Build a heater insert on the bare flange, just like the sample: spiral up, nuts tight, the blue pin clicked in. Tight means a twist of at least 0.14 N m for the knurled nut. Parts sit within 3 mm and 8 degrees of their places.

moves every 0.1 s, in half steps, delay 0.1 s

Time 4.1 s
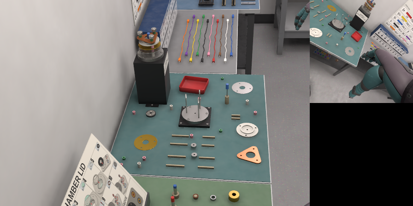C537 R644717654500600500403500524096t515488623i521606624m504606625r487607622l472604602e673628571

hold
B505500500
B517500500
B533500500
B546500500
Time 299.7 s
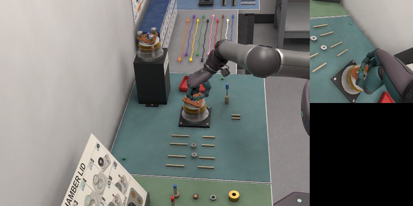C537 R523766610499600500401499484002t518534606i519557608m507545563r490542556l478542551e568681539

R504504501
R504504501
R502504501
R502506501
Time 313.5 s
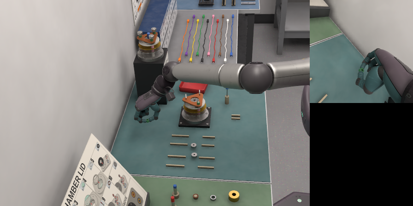C537 R474767587499600500401499486001t518534606i519557608m507545563r490543556l478542551e565692538

R567458556e512458509
R568466559e508464514
R570478564e502470518
R572488565e499476521
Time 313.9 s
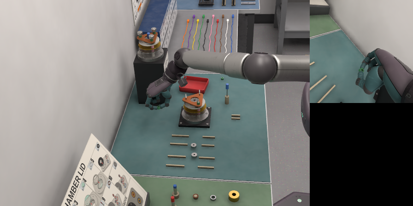C537 R486761597499600500401499485001t518534606i519557608m507545563r490543556l478542551e567685539

R573496567501498498500e497480526
R575498568e495484530
R575498568e494486534
R572498567t499503499i501495496e492488533
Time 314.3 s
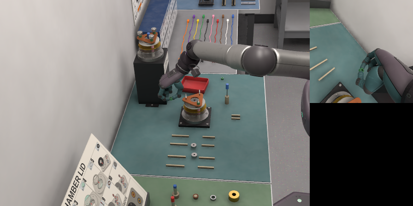C537 R498761609499600500401499484001t518534606i519557608m507545563r490543556l478542551e566681544

R567500563e491490535
R559504554e490494533
R546508538e492500527
R531510526e493504519
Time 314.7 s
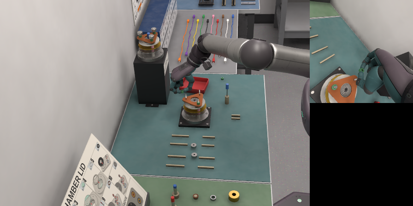C537 R509761618499600500401499484002t517534606i519557607m507545563r490543556l478542551e565680549

R519508513
R510506508
hold
hold
